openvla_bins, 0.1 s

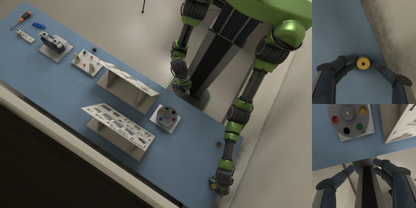R 152 -84 1263, -11 34 93, -75 -65 15, 41, tips 0 -30 145, 12 29 147, -12 29 147. L 369 520 1256, -11 34 93, 44 86 -26, 41, tips 0 30 145, 12 -29 146, -12 -28 147. Base. Camera 1328, 11 -34 -93

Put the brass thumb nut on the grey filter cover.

128 128 128 128 128 128 85 128 128 128 128 128 128 128 128 128 128 128 128 128 128 128 73 128 125 128 128 130 128 128 131 129 128 128 128
